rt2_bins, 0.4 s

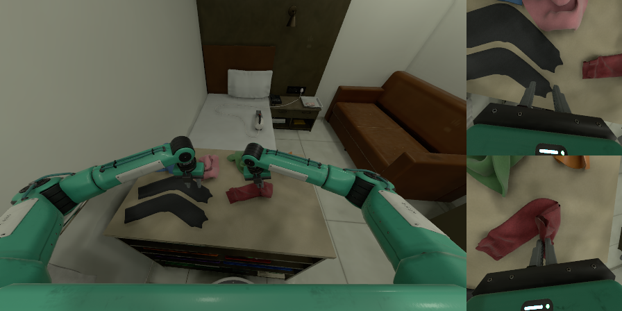R 556 -125 899, 0 -25 -97, -9 -96 25, 6. L 521 171 952, 0 0 -100, 0 -100 0, 36. Base. Head 0 45. Camera 138 1 1517, 70 0 -71, 0 -100 0

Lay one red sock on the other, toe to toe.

0 133 162 101 115 131 150 238 128 128 128 128 128 128 173 128 128 128 128 128
